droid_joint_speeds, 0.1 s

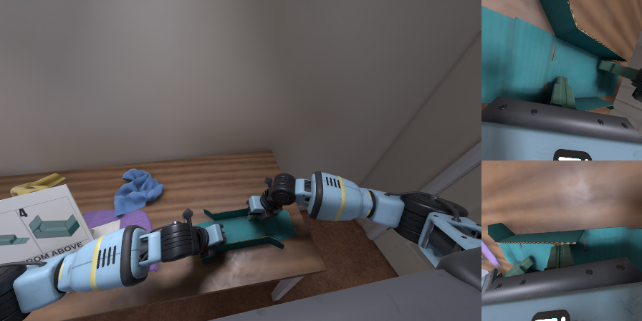R joints 76 41 -79 105 66 -60 61, 460 -103 18, 12 40 -91, 4 -92 -40, 0. L joints 72 33 -86 116 36 -58 93, 404 12 17, 30 -47 -83, 1 -87 50, 0. Torso joints 447. Base. Camera 170 -13 587, 73 -12 -68, -17 -99 0

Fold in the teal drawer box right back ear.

[0.00, 0.00, 0.00, 0.00, 0.00, 0.00, 0.00, 0.95, 0.00, 0.00, 0.00, 0.00, 0.00, 0.00, 0.00, 1.00, 0.000, 0.000, 0.000, 0.00]
